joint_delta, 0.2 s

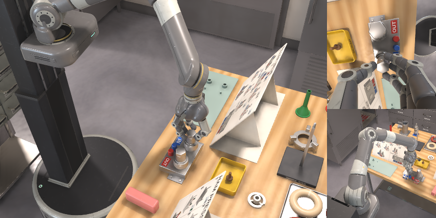R joints -19 63 -48 87 36 65 134, 667 -127 118, 0 0 -100, -96 29 0, 32, tips 0 -25 176, 30 14 175, 0 30 179, -30 14 175. Torso joints 921. Camera 958 -1055 1206, -28 65 -70, 93 36 -4

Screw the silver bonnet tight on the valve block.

R465535438507552541731485t500512496i500502501m500484496r500502501
